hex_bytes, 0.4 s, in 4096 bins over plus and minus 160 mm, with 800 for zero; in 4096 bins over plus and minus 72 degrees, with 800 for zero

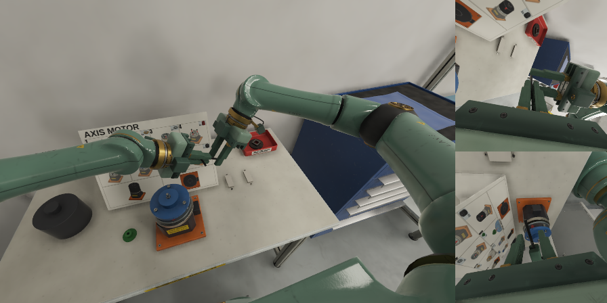R -36 393 355, -49 82 -30, 52 -1 -86, 30. L -63 377 338, 70 57 43, 48 -82 30, 4. Base. Camera 629, 0 72 70, 100 0 0

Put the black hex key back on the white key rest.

8037FC804800800800FFF800800800800800800FFF800800800
